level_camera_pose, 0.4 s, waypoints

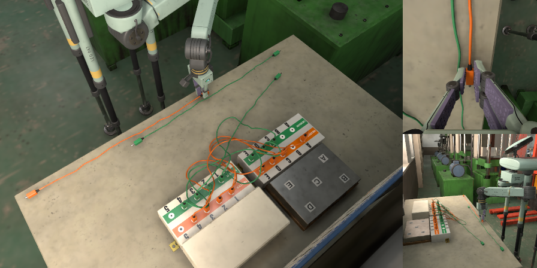R 17 986 786, 10 99 7, -60 0 80, 13. Base. Camera 1009, 1 86 52, 100 -1 0
R504747446510599507440500580013 B500500500

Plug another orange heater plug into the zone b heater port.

R509733443470595499446484583000
